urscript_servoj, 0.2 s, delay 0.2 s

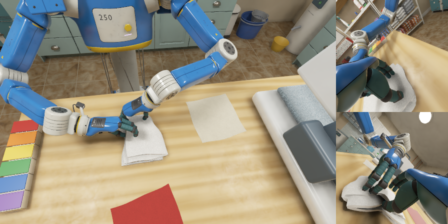R joints 33 45 -35 103 103 -41 -49, 542 -23 948, 15 55 -82, 22 79 57, 40, tips 15 19 124, 21 75 125, 4 75 125. L joints 52 43 -48 107 85 -70 -27, 483 10 933, 0 0 -100, 0 100 0, 52, tips 15 -14 124, 21 -80 125, 4 -80 125. Torso joints 605. Base. Camera 818 16 1532, -49 18 -85, 24 97 7
servoj([0.5718, 0.7917, -0.6170, 1.8036, 1.7981, -0.7226, -0.8476]) # right
rq_move(148) # right
set_thumb([0.015, 0.019, 0.124]) # right
set_index([0.021, 0.075, 0.125]) # right
set_middle([0.004, 0.075, 0.125]) # right
servoj([0.9066, 0.7463, -0.8413, 1.8735, 1.4785, -1.2182, -0.4678]) # left
rq_move(118) # left
set_thumb([0.015, -0.014, 0.124]) # left
set_index([0.021, -0.080, 0.125]) # left
set_middle([0.004, -0.080, 0.125]) # left
set_torso([0.605])
set_base([0.000, 0.000, 0.0000])

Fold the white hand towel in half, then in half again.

servoj([0.5631, 0.8002, -0.6150, 1.8229, 1.7938, -0.7169, -0.8370]) # right
rq_move(174) # right
set_thumb([0.015, 0.024, 0.124]) # right
set_index([0.021, 0.070, 0.125]) # right
set_middle([0.004, 0.069, 0.125]) # right
servoj([0.9061, 0.7438, -0.8431, 1.8692, 1.4799, -1.2178, -0.4722]) # left
rq_move(112) # left
set_thumb([0.014, -0.014, 0.125]) # left
set_index([0.021, -0.079, 0.125]) # left
set_middle([0.004, -0.085, 0.127]) # left
set_base([0.000, 0.000, -0.0001])
